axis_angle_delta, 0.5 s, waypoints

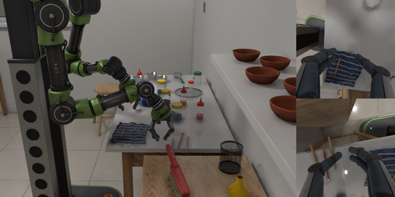R 473 -130 57, 0 0 -100, -100 6 0, 16, tips 0 -18 145, 12 16 147, -12 16 147. L 292 131 86, 0 0 -100, 99 16 0, 44, tips 0 31 145, 12 -30 146, -12 -30 146. Base. Camera 507 -1347 728, -7 93 -37, 100 7 -1

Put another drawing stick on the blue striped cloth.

right position: 4.3 -2.5 -1.6; rotation: -0.15 -0.01 -0.99 0.9; thumb: 0.0 0.0 0.0; index: 0.0 -0.1 0.0; middle: 0.0 0.0 0.0
left rotation: -0.07 0.43 0.90 0.1; gripper: 4.4; thumb: 0.0 0.0 0.0; index: 0.0 0.0 0.0; middle: 0.0 0.0 0.0
base: 0.0 0.0 0.0
